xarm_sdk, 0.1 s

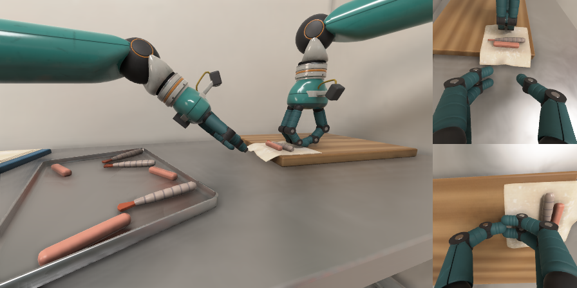R 492 -341 871, 0 0 -100, 10 99 0, 0, tips 0 -6 129, 12 3 130, -12 3 130. L 508 -177 886, -8 -76 -65, -99 10 1, 39, tips 0 29 145, 12 -27 146, -12 -28 146. Base. Head -18 12. Camera 184 -29 959, 93 -30 -21, -31 -95 0
right.set_servo_cartesian([492.4, -341.0, 871.3, 180.0, 0.0, 174.2])
right.set_gripper_position(0)
right.move_thumb(0.0, -6.5, 128.8)
right.move_index(11.5, 2.7, 130.1)
right.move_middle(-11.5, 2.9, 130.1)
left.set_servo_cartesian([507.8, -177.0, 886.2, 179.4, -49.8, -95.5])
left.set_gripper_position(263)
left.move_thumb(0.0, 28.6, 145.0)
left.move_index(11.5, -27.4, 146.4)
left.move_middle(-11.5, -27.6, 146.2)
base.move(0.0, 0.0, 0.0)
head.move(-17.9, 12.0)

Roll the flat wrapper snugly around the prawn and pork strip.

right.set_gripper_position(1)
right.move_thumb(0.0, -5.2, 127.7)
right.move_index(11.5, 1.4, 129.6)
right.move_middle(-11.5, 1.9, 129.8)
left.set_servo_cartesian([509.5, -177.6, 885.6, 181.0, -49.8, -95.7])
left.move_index(11.5, -27.8, 146.4)
left.move_middle(-11.5, -27.7, 146.1)
base.move(0.1, -0.1, 0.0)
